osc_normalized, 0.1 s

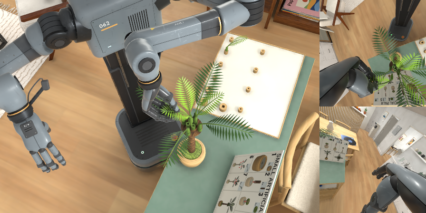R 424 -362 556, 0 0 -100, 100 0 0, 96, tips 17 -13 122, 29 106 123, 6 107 125, -18 107 121. L 486 3 566, 55 52 -65, 21 67 71, 0, tips 17 -39 123, 24 -52 125, 6 -52 124, -13 -49 121. Base. Camera 867 -141 1417, -43 12 -89, 42 90 -8

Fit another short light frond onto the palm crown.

[0.000, 0.000, 0.000, 0.000, 0.000, 0.000, -1.00, 0.000, 0.000, 0.000, 0.000, 0.000, 0.000, 0.000, 0.000, 0.000, 0.000, 0.000, 0.000, 0.002, -0.001, -0.019, 0.000, 0.000, 0.000, 1.00, 0.000, 0.000, 0.000, 0.000, 0.000, 0.000, 0.000, 0.000, 0.000, 0.000, 0.000, 0.000, 0.000, 0.000, 0.000]
